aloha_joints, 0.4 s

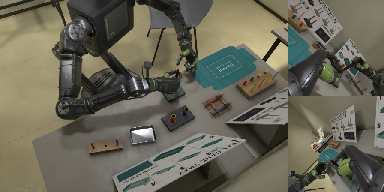R joints 48 49 -42 113 85 -39 65, 487 -56 901, -12 94 -33, 99 12 -2, 0, tips 16 36 124, 16 57 126, 7 45 63, -10 43 56, -22 42 51. L joints 29 49 -44 115 87 -9 58, 470 47 845, 0 -100 0, -100 0 0, 40, tips 15 -19 125, 24 -74 125, 6 -75 125, -10 -40 66, -22 -39 59. Torso joints 229. Base. Camera 706 -637 1640, -30 45 -84, 81 59 3
[0.502, 0.849, -0.775, 2.009, 1.515, -0.162, 1.013, 0.42, 0.015, -0.019, 0.125, 0.024, -0.074, 0.125, 0.006, -0.075, 0.125, -0.010, -0.040, 0.066, -0.022, -0.039, 0.059, 0.833, 0.854, -0.726, 1.977, 1.476, -0.680, 1.132, 0.00, 0.016, 0.036, 0.124, 0.016, 0.057, 0.126, 0.007, 0.045, 0.063, -0.010, 0.043, 0.056, -0.022, 0.042, 0.051, 0.229, 0.000, 0.000, 0.000]

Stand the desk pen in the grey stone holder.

[0.502, 0.849, -0.775, 2.009, 1.515, -0.161, 1.013, 0.42, 0.015, -0.019, 0.125, 0.024, -0.074, 0.126, 0.006, -0.074, 0.125, -0.010, -0.040, 0.066, -0.022, -0.039, 0.059, 0.812, 0.853, -0.730, 1.969, 1.478, -0.666, 1.107, 0.00, 0.017, 0.045, 0.121, 0.018, 0.048, 0.123, 0.007, 0.045, 0.063, -0.011, 0.043, 0.056, -0.021, 0.041, 0.051, 0.229, 0.000, 0.000, 0.000]
